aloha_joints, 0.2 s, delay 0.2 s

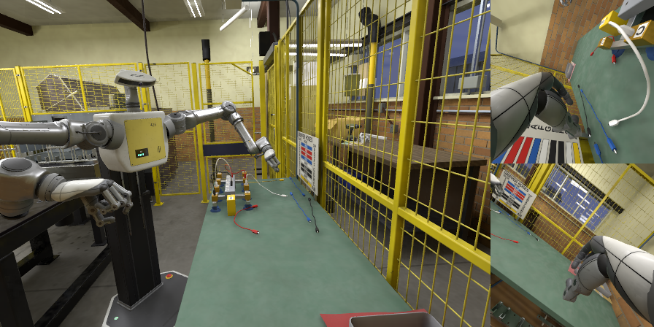R joints 14 100 -41 100 8 30 74, 579 -473 1111, 37 31 -88, 67 57 48, 12, tips 16 30 122, 18 71 124, 7 47 80, -11 43 71. L joints 72 93 -116 102 45 28 -4, 618 472 998, 61 -5 -79, -28 92 -27, 13, tips 16 -30 122, 18 -71 123, 7 -47 81, -10 -44 71. Torso joints 791. Base. Camera 1154 -817 1369, -49 84 -22, 87 49 -4
[1.253, 1.618, -2.022, 1.772, 0.783, 0.488, -0.064, 0.13, 0.016, -0.030, 0.122, 0.018, -0.071, 0.123, 0.007, -0.047, 0.081, -0.010, -0.044, 0.071, 0.245, 1.753, -0.719, 1.740, 0.138, 0.523, 1.288, 0.12, 0.016, 0.030, 0.122, 0.018, 0.071, 0.124, 0.007, 0.047, 0.080, -0.011, 0.043, 0.071, 0.791, 0.000, 0.000, 0.000]

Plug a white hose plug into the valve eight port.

[1.038, 1.529, -1.834, 1.735, 0.925, 0.458, -0.548, 0.13, 0.017, -0.030, 0.122, 0.018, -0.071, 0.123, 0.007, -0.047, 0.081, -0.010, -0.044, 0.071, 0.243, 1.753, -0.718, 1.741, 0.140, 0.523, 1.287, 0.12, 0.016, 0.031, 0.122, 0.018, 0.071, 0.124, 0.007, 0.047, 0.080, -0.011, 0.043, 0.072, 0.791, 0.000, 0.000, 0.000]
